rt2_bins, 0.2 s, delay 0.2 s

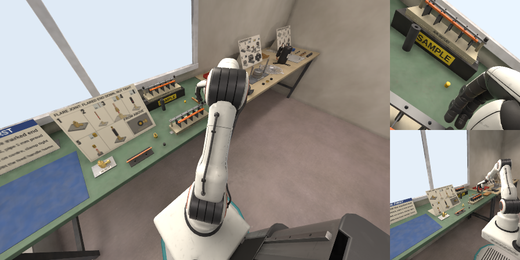R 558 -453 107, 4 0 -100, 100 -1 4, 25, tips 21 44 176, 33 89 178, 9 91 178, -14 57 86, -31 56 79. Base. Head -41 48. Camera 1 103 669, 50 -44 -75, -66 -76 0

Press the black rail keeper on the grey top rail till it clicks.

0 136 127 138 128 128 128 209 128 128 128 128 128 128 128 128 128 128 128 129 128 128 129 128 128 128 128 128
